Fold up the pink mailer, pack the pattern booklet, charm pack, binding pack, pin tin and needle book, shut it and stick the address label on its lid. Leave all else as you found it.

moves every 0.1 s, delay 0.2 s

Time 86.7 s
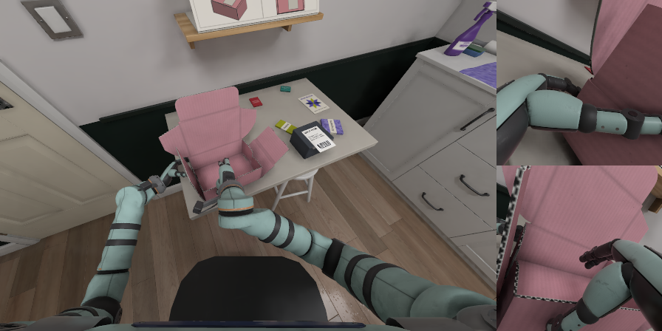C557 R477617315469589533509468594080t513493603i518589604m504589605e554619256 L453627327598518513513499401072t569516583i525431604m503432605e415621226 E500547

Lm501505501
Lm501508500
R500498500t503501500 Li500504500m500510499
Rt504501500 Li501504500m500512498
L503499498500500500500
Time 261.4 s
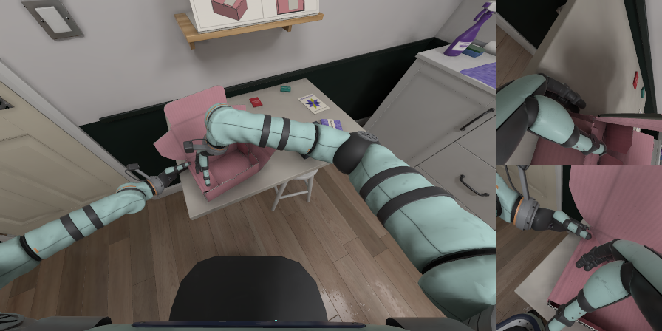C557 R465608312488583446450542576075t512493604i518577606m504584605e557570302 L447624333587481546516423439046t511493607i517435606m505434606e375586241 E500547

R498498500508486505500t500503498i500495500m500490500
R498499500508486505500t500507499m500495500
R498498499507486505500t500502500i500497500m500499500
R498498499507486505500t501515499i500489499m500494499
R499499500508486505500t500504500i500500501m500499500
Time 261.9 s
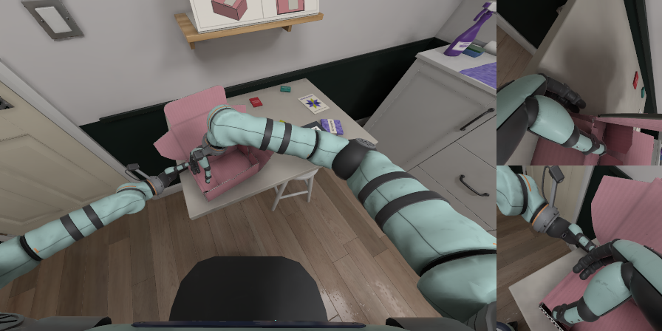C557 R463608312493590457427525564047t513506605i518566605m504567605e557574300 L447624333587481546516423439046t511493607i517435606m505434606e375586241 E500547

R499499500508486505500t500510499i500496500m500496500
R498498500508486505500t499498500i500505500m500502500
R498498499508486505500
R499498499507486505500i500504500m500502500
R499498499507486505500
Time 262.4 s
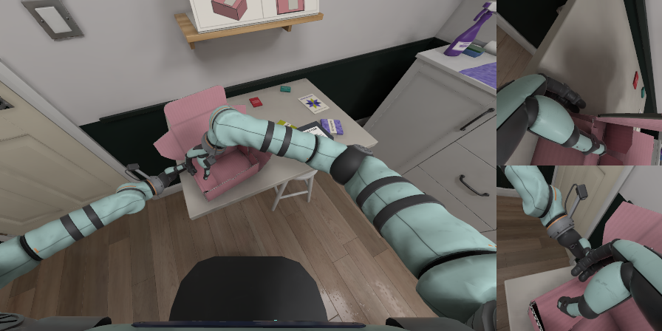C557 R462607313495595471409508541032t513517604i518561605m504563605e557577299 L447624333587481546516423439046t511493607i517435606m505434606e375586241 E500547

R499498499508486505500
R499499500508486505500
R499499500507486505500
R499498499507486505500
R499498499508486505500
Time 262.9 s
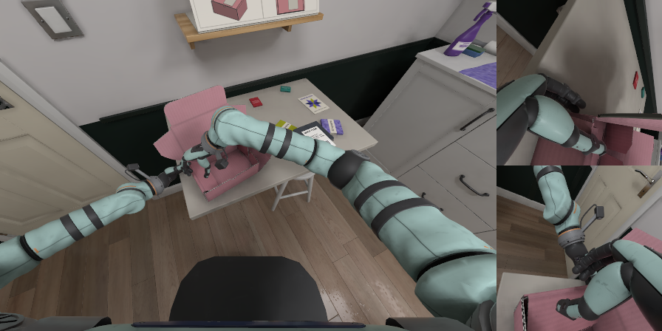C557 R460607313492598483401495515038t512514604i518565605m504565605e556580297 L447624333587481546516423439046t511493607i517435606m505434606e375586241 E500547

R499499499508486505500
R499499500508486505500
R499498500508486505500
R499498499508486505500
R500499500508486505500
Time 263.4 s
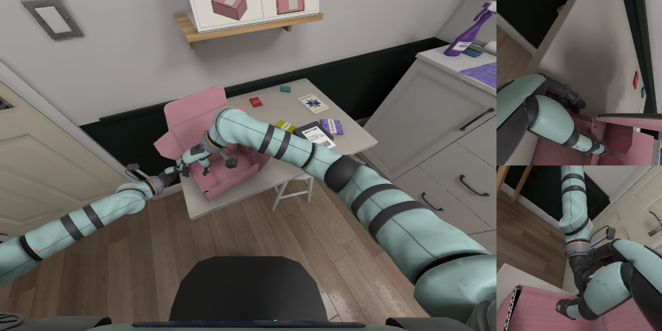C557 R459607313486599495402485486038t512514604i518565605m504565605e555583296 L447624333587481546516423439046t511493607i517435606m505434606e375586241 E500547

R500499500507486505500
R499498500507486505500
R499500499508486505500
R500508500507488504500
R500514500505491503500
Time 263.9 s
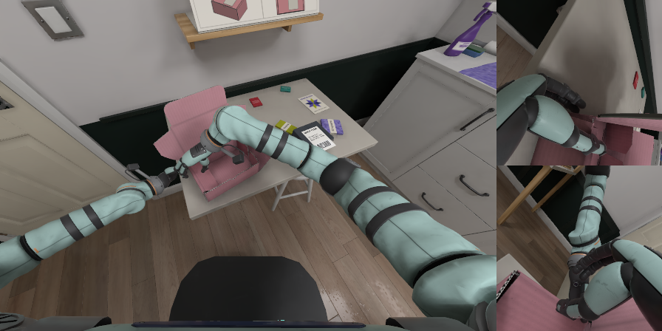C557 R458606313476597504412480457038t512514604i518565605m504565605e553584295 L447624333587481546516423439046t511493607i517435606m505434606e375586241 E500547

R500510500
hold
R501499499500500500500
hold
R501500499t500497500i500503500m500502500
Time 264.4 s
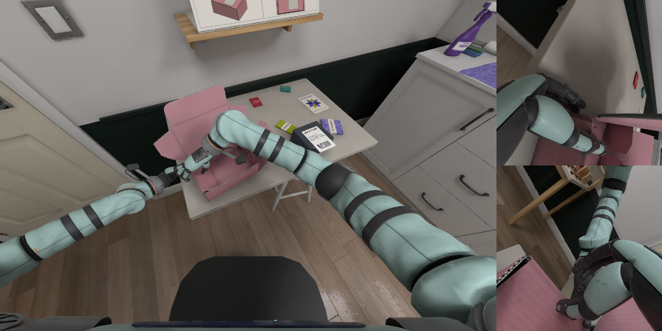C557 R457611313470595508419480444038t512514604i518565605m504565605e551587293 L447624333587481546516423439046t511493607i517435606m505434606e375586241 E500547

R501505499t500492500i500507500m500507500
R501510499t500493500i500507500
R501512499
R501512499
R501513499
R501515500501501501500
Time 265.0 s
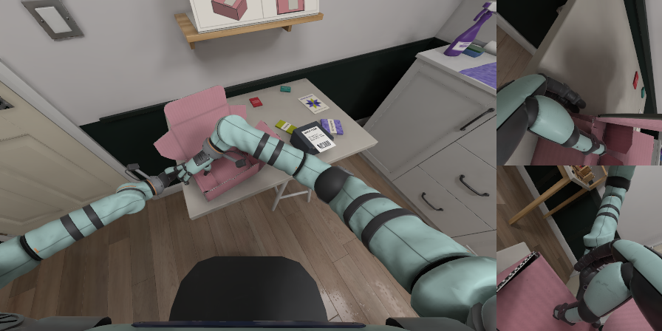C557 R457615313470595508419480444051t512507604i518572605m504571605e551589292 L447624333587481546516423439046t511493607i517435606m505434606e375586241 E500547

R501515500
R501515499501500501500
R501512499
R501510499501500500500
R501509499502501500500t501500500
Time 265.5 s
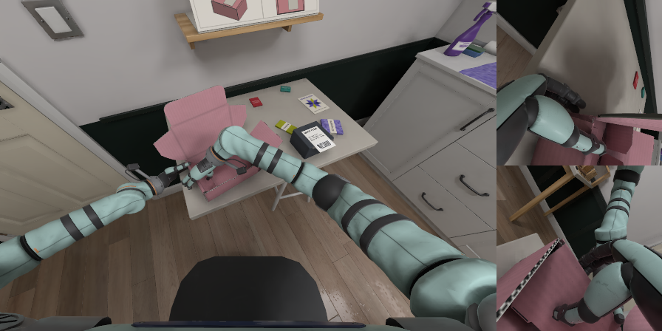C557 R457624313469595509419479444052t512507604i518572605m504572605e550593289 L447624333587481546516423439046t511493607i517435606m505434606e375586241 E500547

R501508499
R501504499500500501500
hold
hold
Rt500501500i500497500m500497500
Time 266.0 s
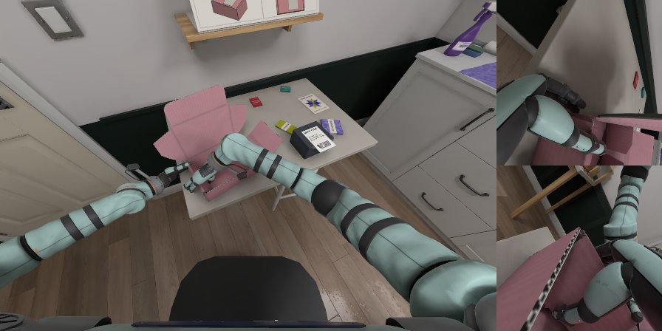C557 R457629313469594511419480445053t513506604i518572605m504572605e550596287 L447624333587481546516423439046t511493607i517435606m505434606e375586241 E500547

R501500499i500495500m500495500
Ri500495500
Ri500495500m500495500
Ri500495500m500495500
Ri500495500m500495500
Ri500495500m500495500
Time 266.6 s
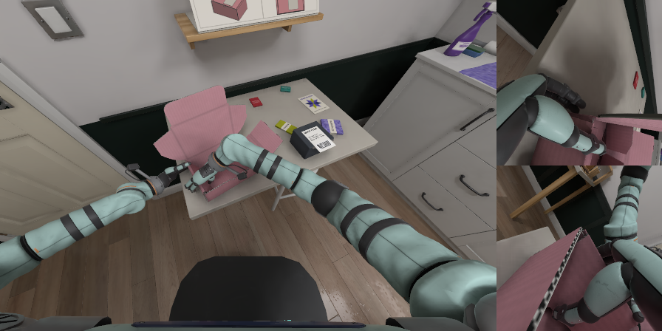C557 R457629313469594511419480445047t513507604i518567605m504567605e550596287 L447624333587481546516423439046t511493607i517435606m505434606e375586241 E500547

Ri500495500m500495500
Ri500495500m500495500
Ri500495500m500495500
Ri500495500m500495500
Ri500495500m500495500
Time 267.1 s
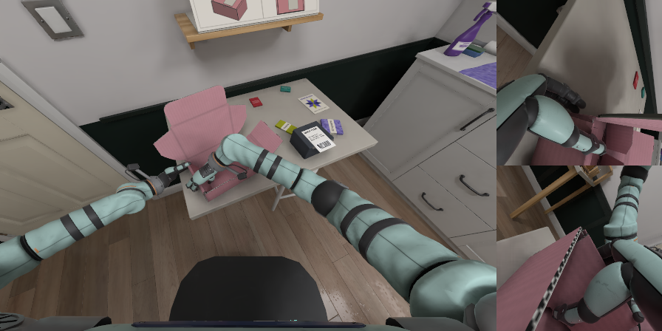C557 R457629313469594511419480445039t513507604i518559605m504559605e550596287 L447624333587481546516423439046t511493607i517435606m505434606e375586241 E500547

Ri500495500m500495500
Ri500495500m500495500
Ri500495500m500495500
Ri500494500m499500500
R501500500t501517499i499492497m500496498
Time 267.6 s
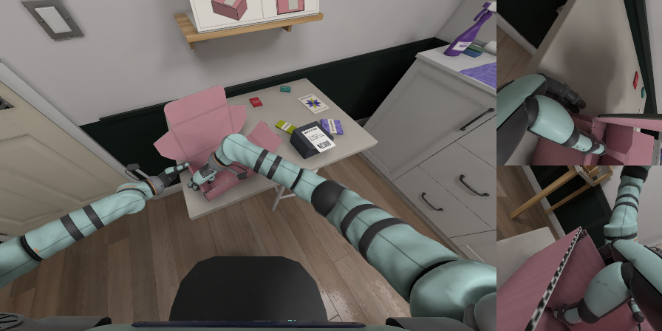C557 R457629313469594511419480445032t513507604i518552605m504552605e550596287 L447624333587481546516423439046t511493607i517435606m505434606e375586241 E500547

R501500500t502532493i499484492m500491495
Rt503541487i499478487m501487493
Rt503528489i499482489m501491495
Rt503525490i498479489m501488496 Lm498498499
Ri498478489 Lt499506499m497497499
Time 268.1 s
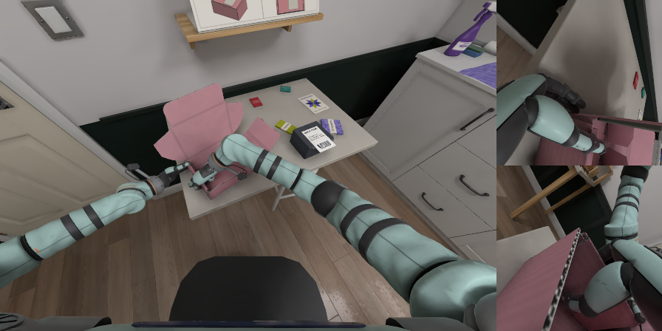C557 R457630313469594511419480445007t513524603i518543603m503545603e550596286 L447624333587481546516423439045t512492607i517435606m505434606e375586241 E500547

Rt503527488i498476488m501486495 Lt498506499m497497499
Rt504529487
Lt499499500m499501500
Lm501503500
Lt500500501m502505500
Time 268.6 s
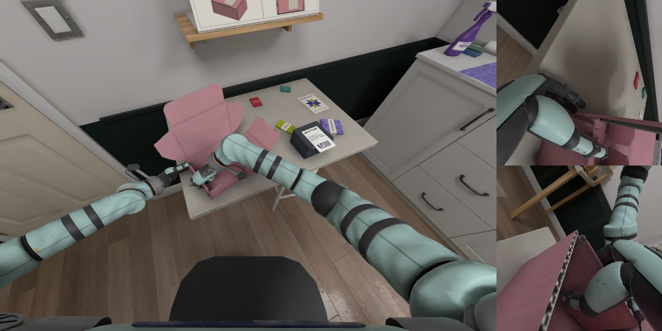C557 R457630313469594511419480444004t512524603i517539604m503542604e550596287 L447624333587481546516423439052t511496606i517435606m502430605e375586241 E500547

Lt501498501m503504501
Lt501498500m502504501
Lt501500500m501504501
Lt501503499m499504499
Lt501499500m498503499
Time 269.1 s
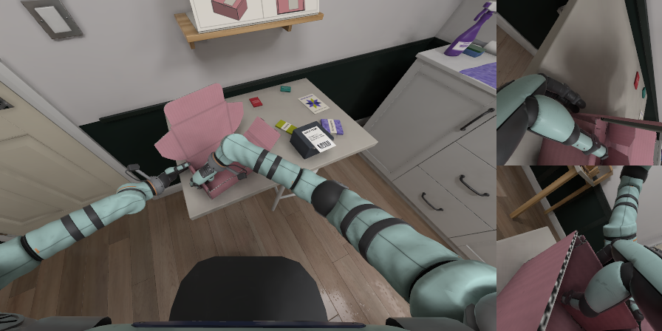C557 R457629313469594511419480445003t513524603i517539604m504541604e550596286 L447624332587481546516423439050t512496607i517435606m505433606e375586241 E500547

Lt500499500m497500499
Rt504531485i498480487m501488492 Lt499498501m497499499
R501501499 Lt498500500m497498499
R501504499 Lt498502500m498499499
R501506500 Lm500501499
R501509500 Lm501503499
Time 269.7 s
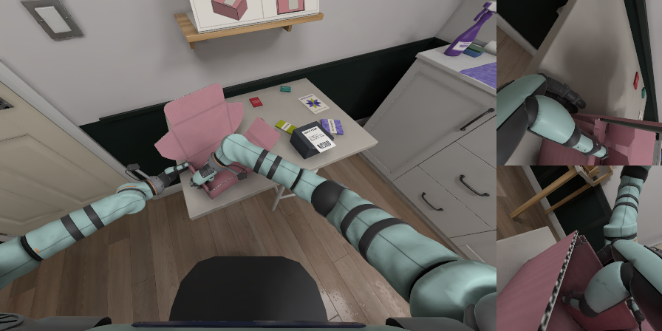C557 R457630313469594511419480444003t512524603i517539604m503541604e550596286 L447624333587481546516423439051t512496607i517435606m502431605e375587241 E500547

R501511500 Lm502506500
R501512500m501490494 Lm502505500
R501513500 Lm502505500
Lm500505500
Lm499505500
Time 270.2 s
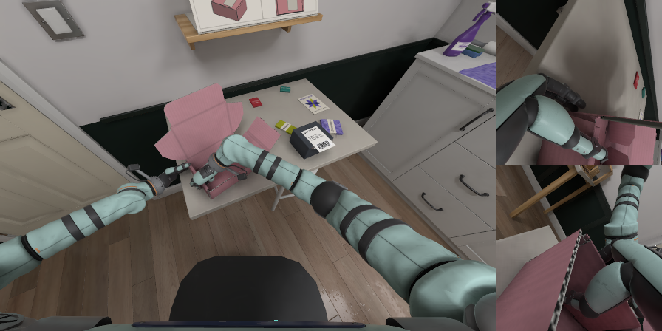C557 R457631313468594511419479445003t511525603i517539604m503542604e550596287 L447624333587482546516423438053t510498606i517435606m504431605e375587242 E500547

Lm498505500
Lm498505500
R500509500t505523491i498483491m499491496 Lm498506499
R500507500t504516495i499488494m499493497
R500506500t503511497i499490495m500495498 Lm498505499
Rt503508498i499492496m501496498
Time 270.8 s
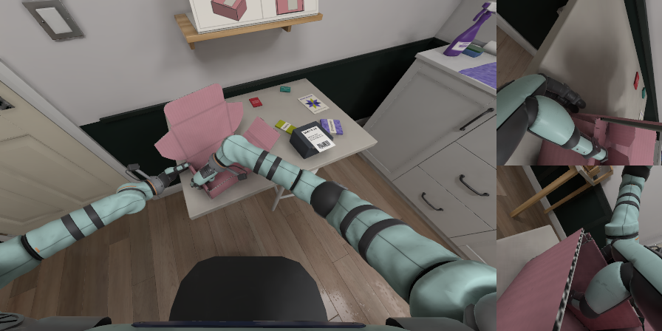C557 R457631313468594511419480445003t511526602i518540604m503543604e550596287 L446624333587482546517423439052t510498606i517435606m504432606e375586242 E500547

R499507500t503506499i500493497 Lm498505499
R499507500500500500500t502505500i500495498m500497499
R500505499t502504500
R501504498t501504500i500497499m501498500
R501504498
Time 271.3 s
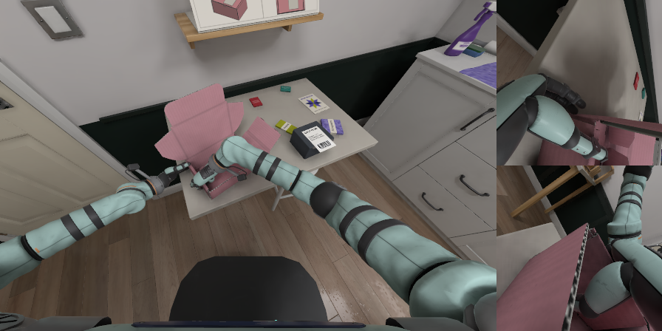C557 R457632313469594511419480445005t512523603i517540604m503543605e549597286 L447624333587481546516423439052t510498606i517435606m502433606e375586241 E500547

R501504499t501503499
Ri500497499m500498499
Rt501502500
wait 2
L503498500
L505497501
hold
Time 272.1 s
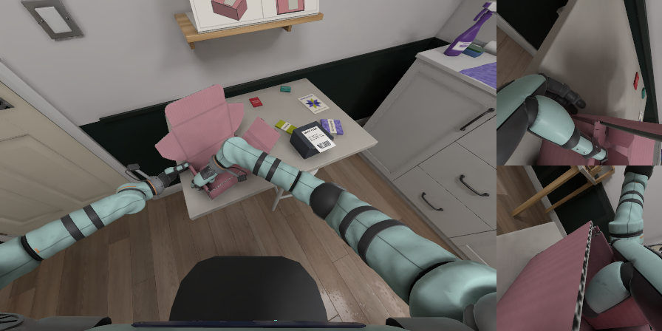C557 R457633313469594512419480445006t511524603i517541605m503543605e549597286 L447624333587481546516423438052t510498606i517435606m502433605e375587241 E500547

hold
hold
Lt501496498
Lt502488499
Lt503472499
Lt503469497
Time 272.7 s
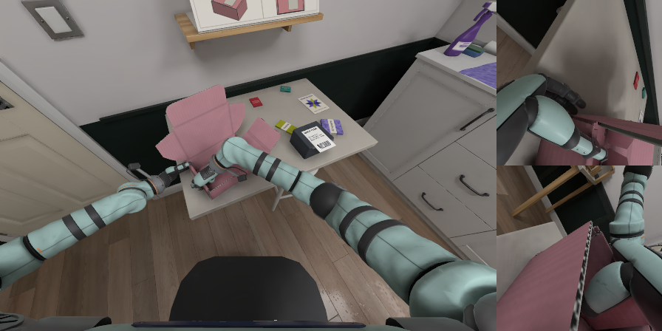C557 R457633313469594512419480445006t511524603i517541605m503543605e549597286 L447624333587482546517423439051t511497606i517435606m502433605e376587241 E500547

Lt501473497
Lt498480497m500506499
Lt497483497
hold
Rt503502500 Lt496484497
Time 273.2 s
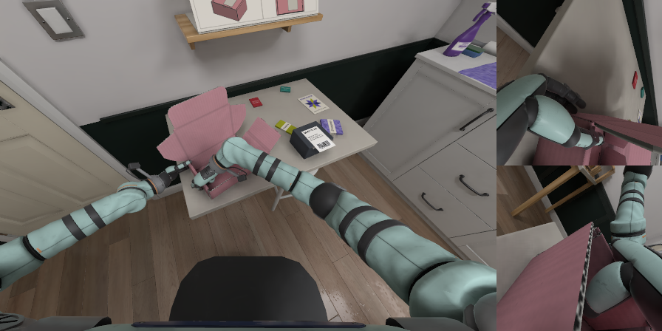C557 R457633314469594512419480445006t511523603i517541605m503543605e549597286 L447623334587481546516423438039t515485607i517435606m502431605e376588241 E500547

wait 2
Rt503506499i499494498m500496498 L501501500
Rt504513497i499490496m500494497
Rt504514496i499489494
Rt504517495i499487494m501491496
hold
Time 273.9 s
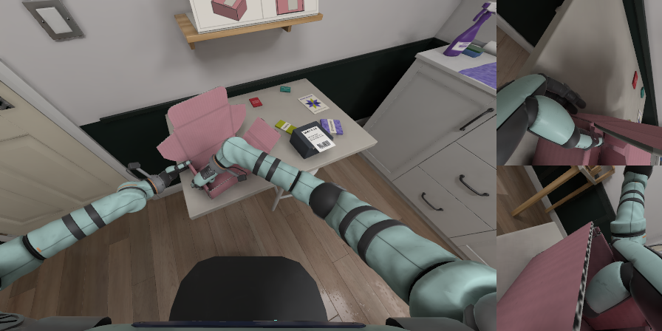C557 R457633314469594512419480445005t511524603i517541605m503543605e549597286 L447623334587481546516423439039t514485606i517435606m502432605e376587242 E500547

Ri498487494
Rm501491496
hold
Rt505521493i498485492m502490495
Rt507532486i498478487m503486492
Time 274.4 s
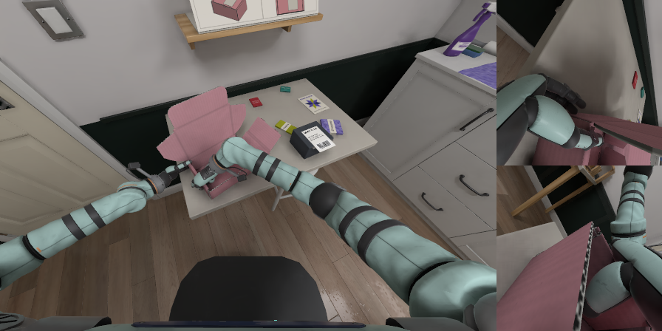C557 R457633314469594512419480445004t511524603i517540605m502542606e549597286 L447623334587481546516423438039t514485606i517435606m502432605e376587242 E500547

Rt507534484i497477486m503485491
Rt507535483
Rt507534483i497476485
R500504499
R500505499
R500506499
R500507499
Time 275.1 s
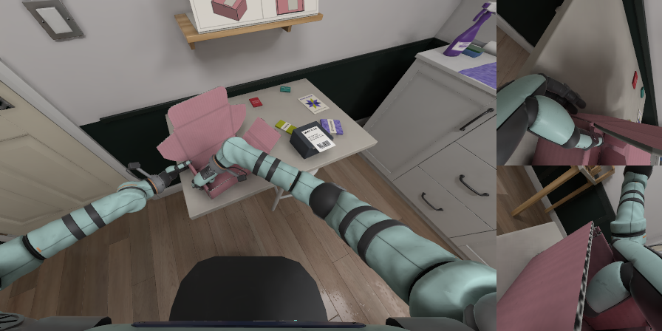C557 R457633314469594512419480445003t511525603i518540605m504541606e549597286 L447623334587481546516423438039t513485606i517435606m502432605e376587242 E500547

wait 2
Lt498514498m500501500
Lt497527496m500500501
Lt496528495m500499500
Lt497522495m500499500
Lt498514495
Lt499508496
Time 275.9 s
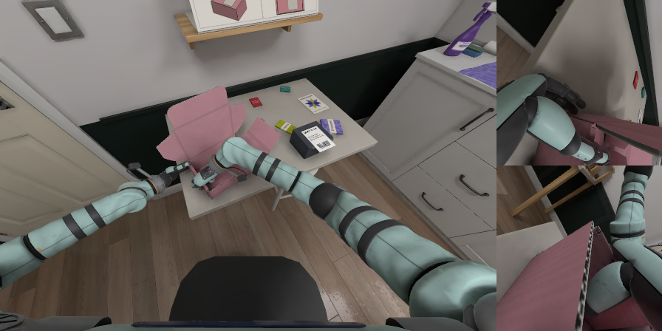C557 R457633313469594512419480445002t511525603i518540605m504541606e549597286 L447624334587482546516423439060t511506604i517435606m502432606e376587242 E500547

hold
Lt500501499
hold
hold
R500504499
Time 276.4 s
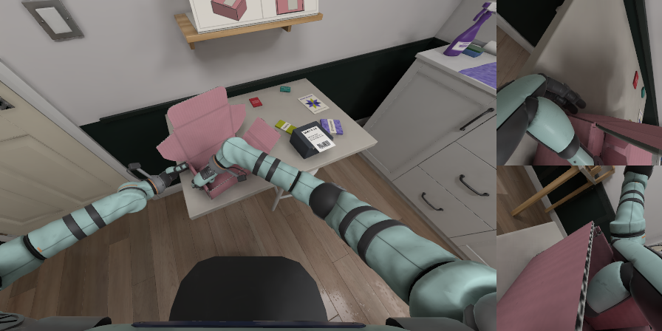C557 R457633313469594512419480445002t511525603i518540605m504541606e549597286 L447624333587481546516423439074t509520599i517435606m502432605e376587242 E500547

R500501499
R500498499
R500496499
R501496498
R501496498
hold
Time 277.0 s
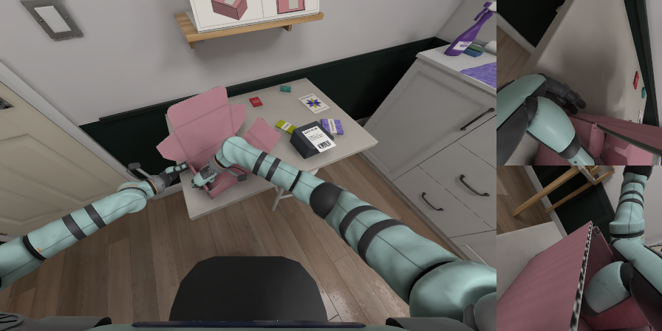C557 R457633313469594511419480445003t511525603i518540605m504541606e549597286 L448624333587481546516423439074t509520599i517435606m502432605e376587241 E500547

Lt500497502
Rt505533484m501486491
Lt500498501
Lt499498501
Lt501489504
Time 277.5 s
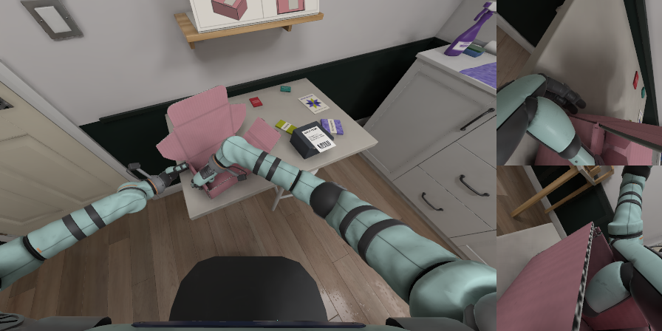C557 R457632313469594511419480445003t511525603i518540605m504541606e550597286 L448624333587481546516423439072t509518600i517435606m502432605e376587241 E500547

Lt502481504
Lt504473505
Lt504465502
Lt503471500
Lt503469496
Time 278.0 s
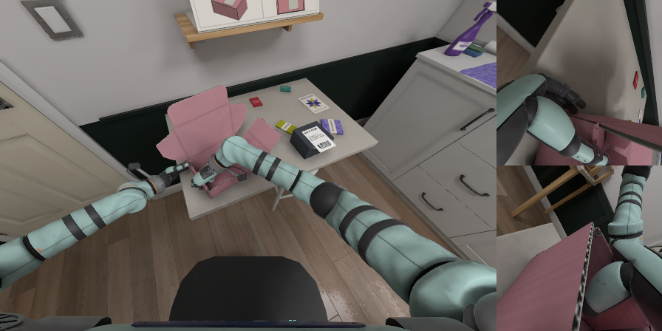C557 R457632313469594511419480445003t511525603i518540605m503541606e550597286 L448624333587481546516423439054t511500605i517435606m502432605e376587241 E500547

Lt501469495
Lt499469494
Lt497469492
Lt494469491
Lt493468490
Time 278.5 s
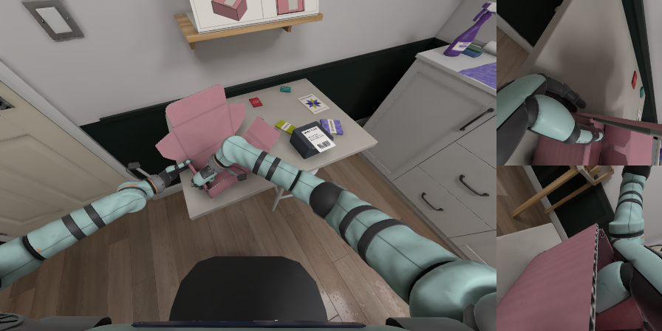C557 R457632313469594511419480445003t511525603i518539605m503541606e549597286 L448623333587481546516423438036t517480607i517435606m502429606e376587241 E500547

hold
hold
R501502499
R501505499
R501506499
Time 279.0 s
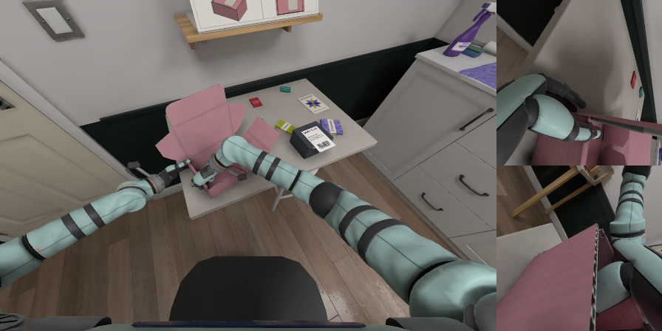C557 R457632314469594511419480445003t511525603i517539605m503541606e549597287 L448622334587481546516423438033t516478607i517435606m502429606e376587242 E500547

R501506499 Lt492484495
R501508500 Lt490483495
R500509500 Lt489481494
R500511500 Lt489475492
R501512500 Lt489471490
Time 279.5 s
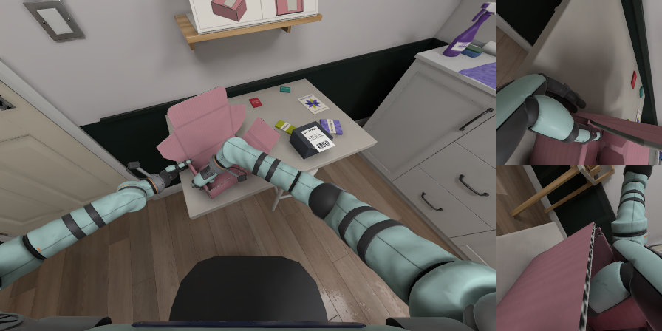C557 R457633314468594512419480445002t510525603i517539605m503541606e548597286 L448622334587481546516423438034t514479607i517435606m502430606e375587242 E500547

Lt489467488
R500512500
hold
hold
hold
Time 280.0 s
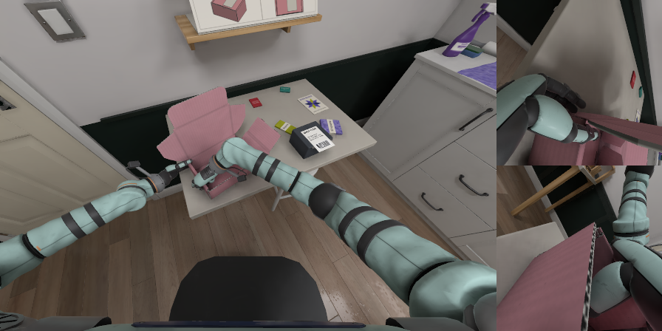C557 R457634314469594512419480445002t510525603i517540605m503541606e548597287 L447622335587481546516423438032t512476607i517435606m502430606e375587243 E500547

R500508501
R500504501
R500501500
R500498500
R501496500 Lt487482493
R501495500 Lt485480492
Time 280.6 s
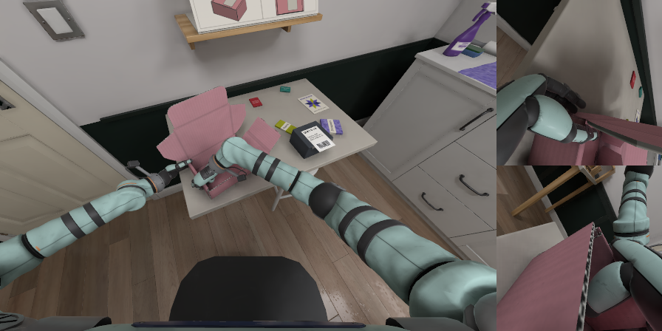C557 R457633314469594512419480445003t510525603i517539605m503541606e549597287 L448621334587481546516423438032t511477607i517435606m502431606e375587242 E500547

Lt484478491
Lt483471488
Lt485467487
Lt486465486
Rt504527489i498482490m501489494 Lt486465485
